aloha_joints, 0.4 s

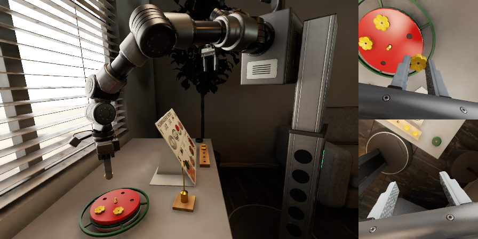R joints 131 -2 -98 107 -67 36 122, 388 27 496, 0 0 -100, 99 -15 0, 70. L joints 84 77 -128 67 -49 14 -24, 345 719 122, 0 0 -100, 94 -35 0, 27. Torso joints 792. Base. Camera -202 927 410, 68 -70 -20, -72 -69 -3
[1.467, 1.340, -2.227, 1.177, -0.851, 0.247, -0.420, 0.24, 2.287, -0.032, -1.717, 1.866, -1.172, 0.632, 2.128, 0.64, 0.792, 0.000, 0.000, 0.000]

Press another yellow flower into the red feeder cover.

[1.214, 1.289, -2.097, 0.978, -0.752, 0.351, -0.485, 0.00, 2.281, -0.032, -1.719, 1.871, -1.170, 0.625, 2.132, 0.64, 0.795, 0.000, 0.000, 0.000]
